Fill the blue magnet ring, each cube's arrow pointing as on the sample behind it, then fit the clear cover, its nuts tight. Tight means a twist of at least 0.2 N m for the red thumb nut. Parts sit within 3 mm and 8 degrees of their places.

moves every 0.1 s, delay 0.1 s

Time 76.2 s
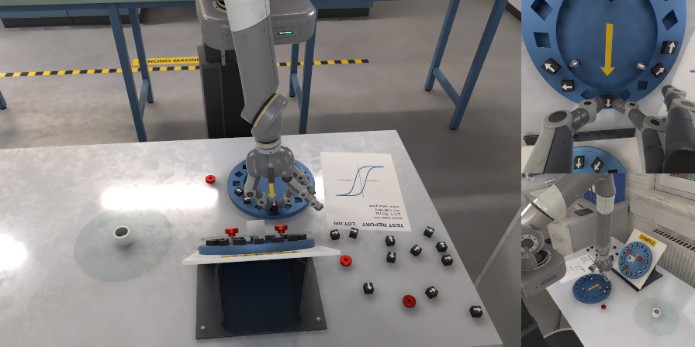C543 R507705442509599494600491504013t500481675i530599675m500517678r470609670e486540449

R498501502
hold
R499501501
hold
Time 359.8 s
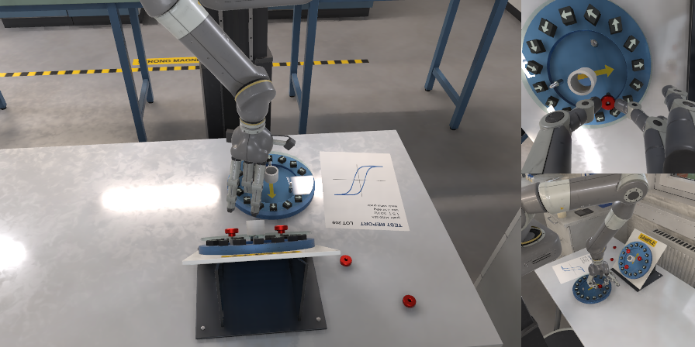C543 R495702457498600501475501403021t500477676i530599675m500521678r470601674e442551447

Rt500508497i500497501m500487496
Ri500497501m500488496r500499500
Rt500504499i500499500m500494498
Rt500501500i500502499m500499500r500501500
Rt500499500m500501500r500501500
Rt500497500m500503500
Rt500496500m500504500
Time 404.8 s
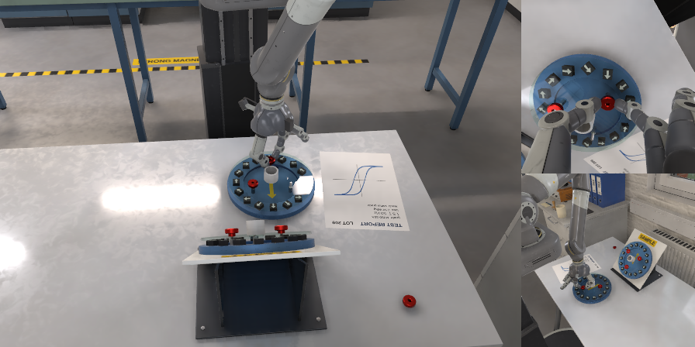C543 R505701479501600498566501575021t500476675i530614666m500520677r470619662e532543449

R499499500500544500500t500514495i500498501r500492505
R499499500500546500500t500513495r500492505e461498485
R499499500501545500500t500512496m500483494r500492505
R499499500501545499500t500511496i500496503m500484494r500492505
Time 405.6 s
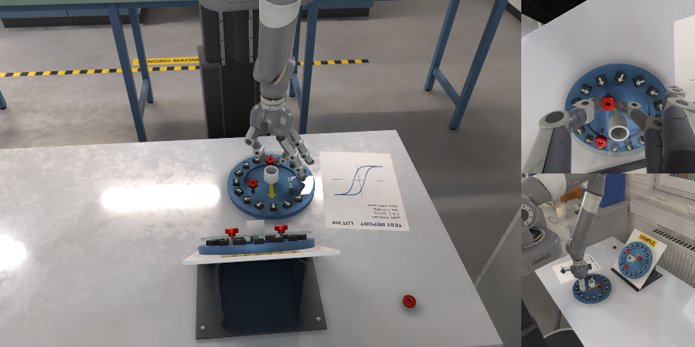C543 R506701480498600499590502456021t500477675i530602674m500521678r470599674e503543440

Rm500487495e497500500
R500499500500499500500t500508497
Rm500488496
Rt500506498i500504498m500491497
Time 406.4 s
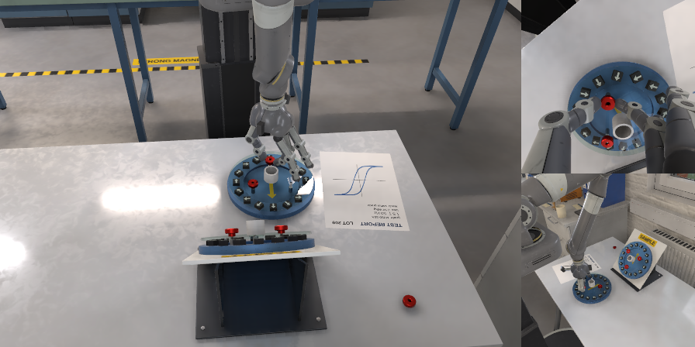C543 R506701480498600499587501450024t500475676i530603673m500522678r470595676e501543439

Rt500496500m500503500
Ri500502499m500503500r500504498
Ri500510493m500503500r500515492
R500500500500497500500i500510493r500520489
R500500500500481500500i500514489r500520488
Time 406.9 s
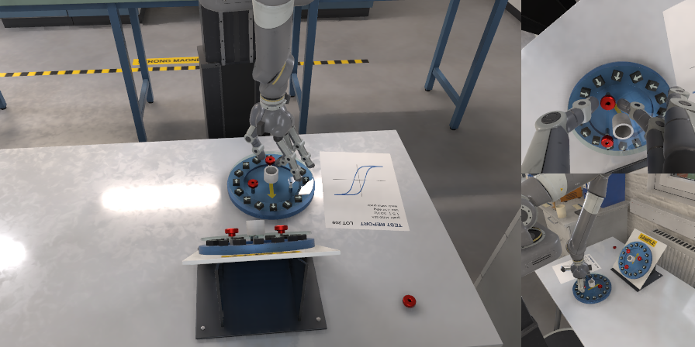C543 R506701480498600499587501451032t500471676i530608670m500526678r470603672e501543439

R500500501500464500500r500516489e528498506
R500500501500456500500i500509493r500510492e534498508
R500500500500454500500r500506495e537499510
R500500500500455500500i500505496r500503497e538500512
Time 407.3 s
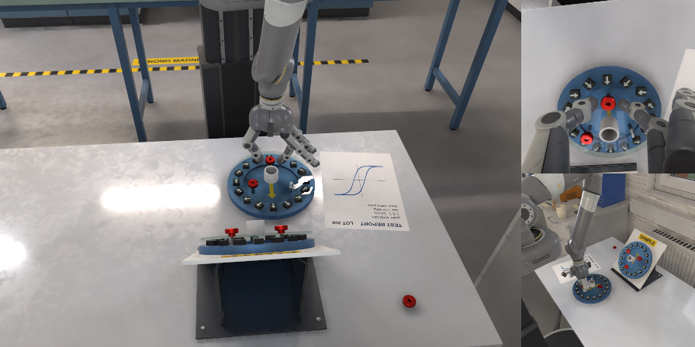C543 R505701480500600499600501503033t500471676i530617664m500527678r470622660e511542441

R501501500500455501500i500505496e537501514
R501501500499455501500i500505496e536502516
R500500500499459500500i500505496r500504497e534503516
R500499500500475500500
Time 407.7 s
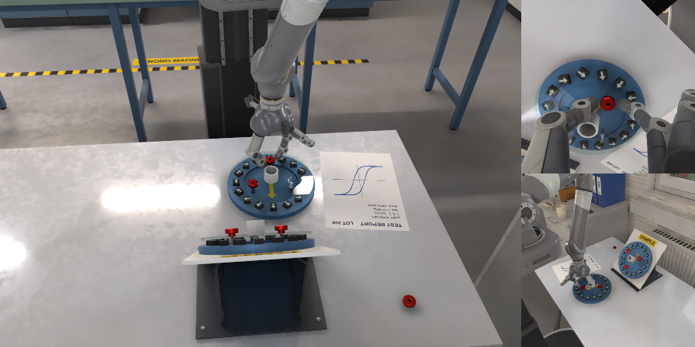C543 R505701479500600498574501567033t500471676i530622660m500527678r470622660e526543447

Rr500503498
Ri500502498
hold
R500500500500500500500t500504500i500502498m500496500
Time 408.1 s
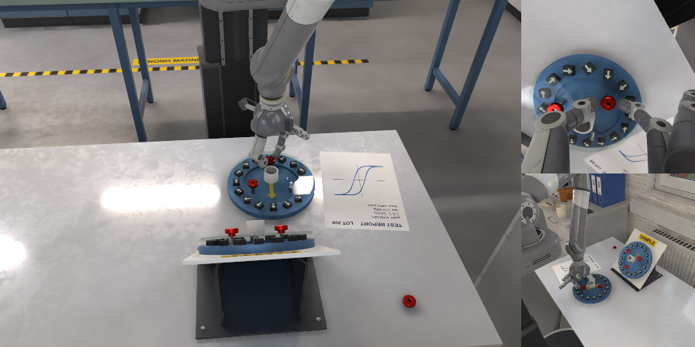C543 R505701479501600498564501577033t500471676i530623659m500527678r470625657e532543450

Rt500505500m500495500
hold
Rt500501500m500499500
Rt500506498i500501499m500490497r500499500
Rt500514495i500497502m500479492r500496503
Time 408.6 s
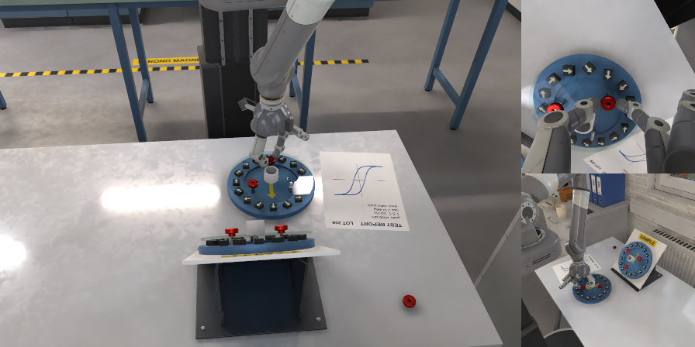C543 R505701479501600498564501577025t500475676i530622659m500523678r470624658e532543450

R500500500500503500500t500519493i500493505m500472488r500492506
R500500500500519500500t500517494i500492506m500475489r500493506
R500500500500537500500i500495504m500476490r500495504
R500499500500545500500t500515494i500498501m500478491r500497502
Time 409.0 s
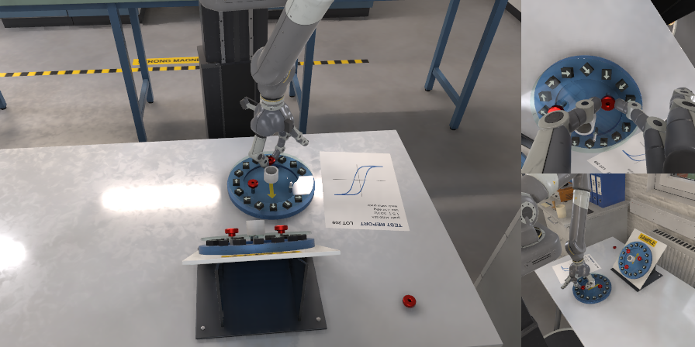C543 R505701479500600498573501568021t500476675i530612668m500521677r470612667e529543448

R500499500500545500500t500514495m500479492
R500500500500545500500t500513495i500499500m500480492r500498502e462500486
R500500500500545500500i500495503m500481493r500497502e460501487
R501500500500545499500t500513496i500493504
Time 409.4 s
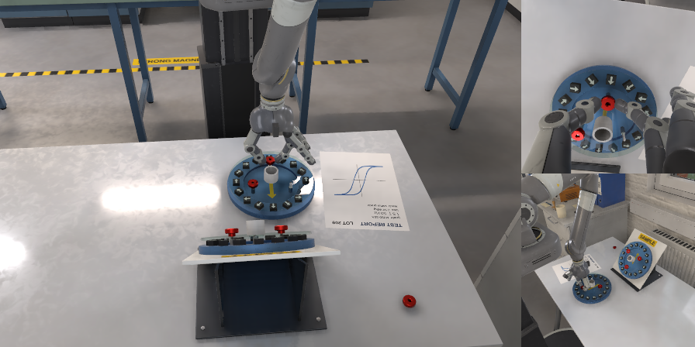C543 R505701480498600498600502506021t500476675i530609669m500521677r470609669e515542442

R501500500500542499500i500493504r500499501
R501500500500525500500i500495503m500482493
R501500500500508500500t500512496i500496502
hold
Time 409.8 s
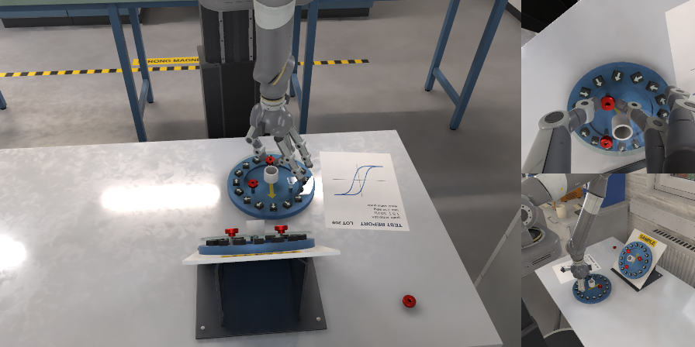C543 R506701480498600499587501451021t500476676i530602673m500521677r470607671e502543439

Rm500483494
Rt500509497i500499500m500488496
Rt500503499i500501500m500496499
Rt500499500m500501500
Rt500498500m500502500
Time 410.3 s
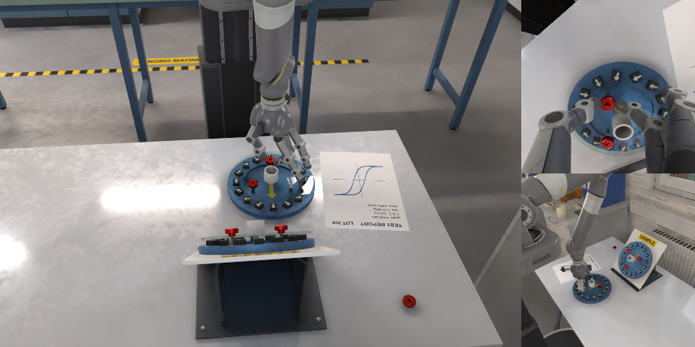C543 R506701480498600499586501449023t500475676i530600675m500521678r470608670e501543439

R500500500t500497500m500503500
Rt500497500m500503500
hold
Ri500503498m500502500r500502499
R500500500500496500500i500512493m500502500r500509493
R500500500500480500500i500513492m500502500r500508494
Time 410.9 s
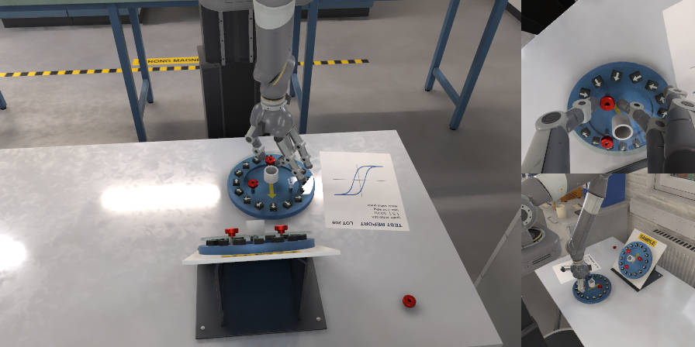C543 R506701480498600499587501451031t500471676i530601674m500525678r470609669e501543439

R500499500500464500500i500513491
R500499500500456500500r500513489e532496508
R500500500500455500500i500506495r500512490e533498510
R500500500500455500500i500513489e536500512
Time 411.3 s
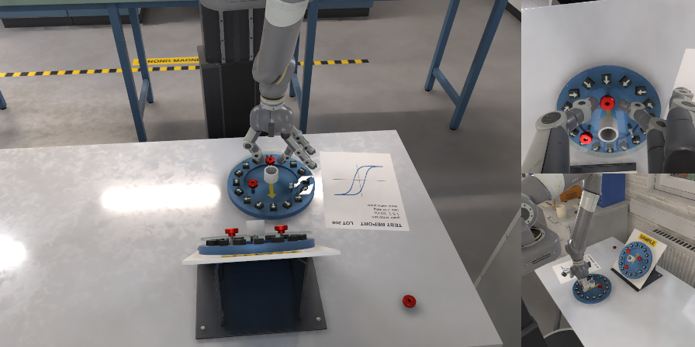C543 R505701480499600498600501503032t500471676i530612667m500527678r470616665e511542441

R500500501500455500500e537501514
R500500501500455501500e537502515
R499501501500458501500i500505496r500505496e534503515
R500500500499475500500i500505496
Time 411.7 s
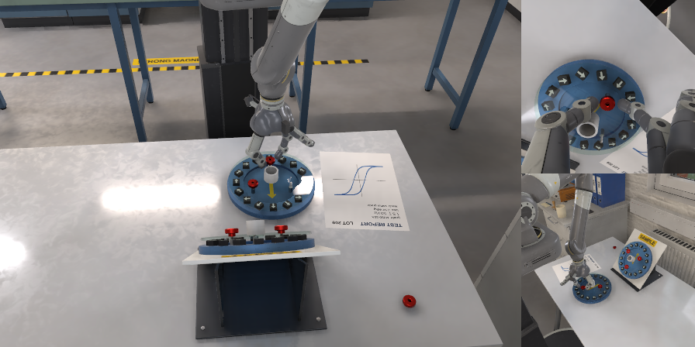C543 R505701479500600499574501567032t500471676i530621660m500527678r470621660e526542447

R500500500499492500500r500503497
Ri500502498
hold
Rt500504500i500501499m500497500
Rt500505500m500496500
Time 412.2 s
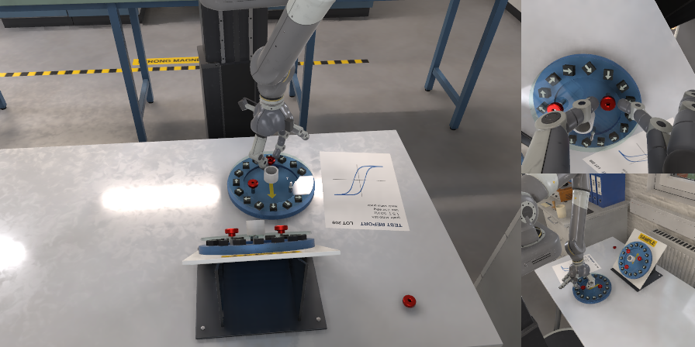C543 R505701479501600498564501577032t500471676i530623658m500527678r470625657e532543450

Rt500505500m500496500
Rt500504500m500496500
Rt500505498i500501499m500493498r500498502
Rt500511496i500497502m500484494r500493506
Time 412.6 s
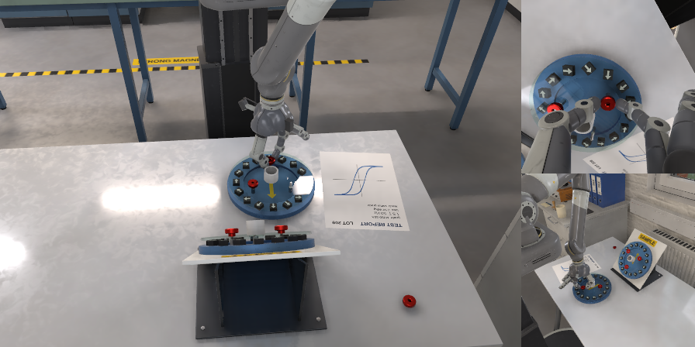C543 R505701479501600498564501577024t500475676i530623659m500523678r470625657e532543450

R500500500500503500500t500515494i500493506m500478491
R500500500500520500500t500514495i500491507m500481492r500492506
R500499500500537500500t500515495i500493505m500480493r500492506
R500499500500544500500i500494504m500481493r500492506
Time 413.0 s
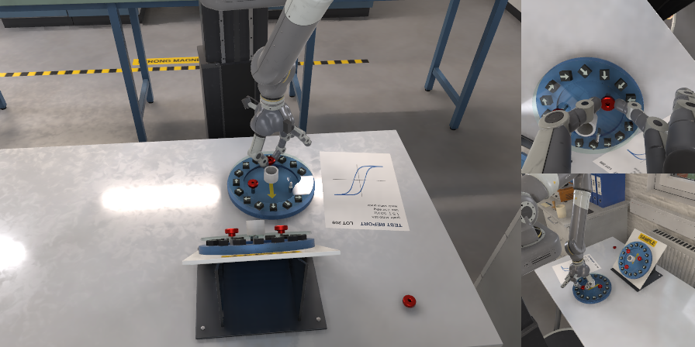C543 R505701479500600498579502562021t500476675i530614666m500520677r470617663e529543448

R500499500500545499500t500514495i500494504r500492505
R500499500500545499500t500513495i500493504m500482493r500492505e459499486
R500499500500545500500t500512496m500483494r500492505e460500488
R500499500500545500500i500495503r500492505e461501490
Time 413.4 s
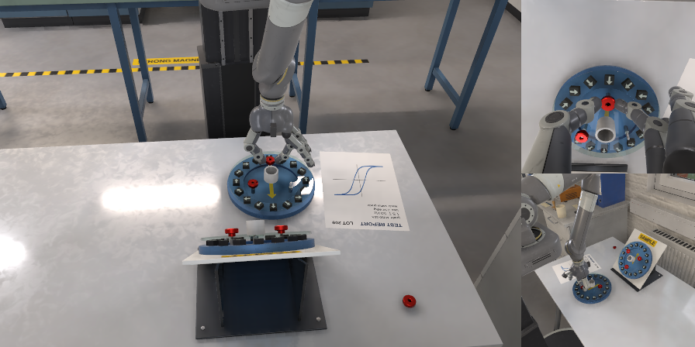C543 R505701480499600498600501497020t500477675i530606671m500521677r470607670e514543442

R501499499500541499500i500495503m500484494r500492505e464502492
R501499499500525499500t500511496i500495502r500494503e477501495
Ri500497501m500485494
Rt500511496i500498501m500486495
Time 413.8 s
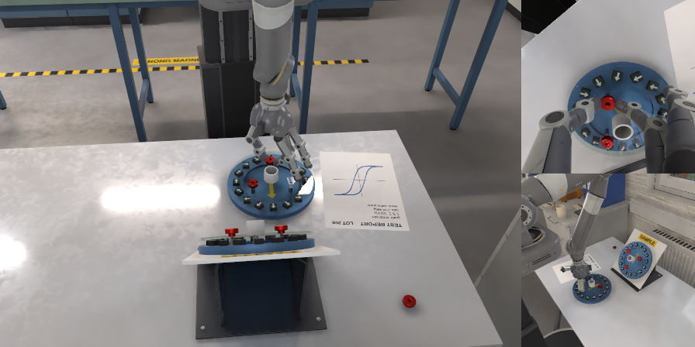C543 R506701480498600499587501450021t500476676i530599675m500521677r470598675e501544439

Rt500510496i500496502r500497501
R500499500t500508498i500497501m500490497r500498501
R500499500500500500500t500503499i500499500m500496499r500499500
Rt500499500i500503499m500501500r500502499
Rt500498500m500502500
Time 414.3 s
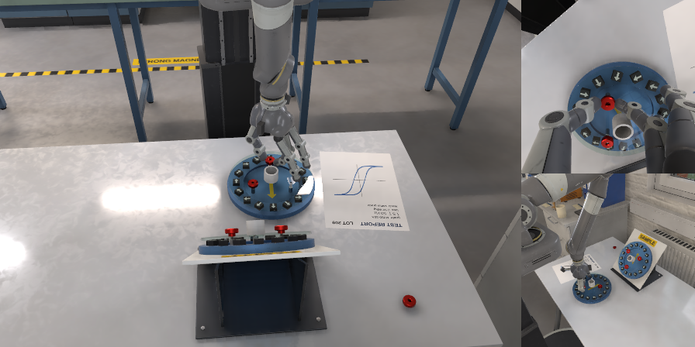C543 R506701480498600499587501450023t500475676i530597675m500521678r470596676e500544439

Rt500497500m500503500
R500500500t500497500m500503500
hold
Rt500498500i500508495m500502500r500509495
Ri500513492m500502500r500516491
Ri500515490m500502500r500516490
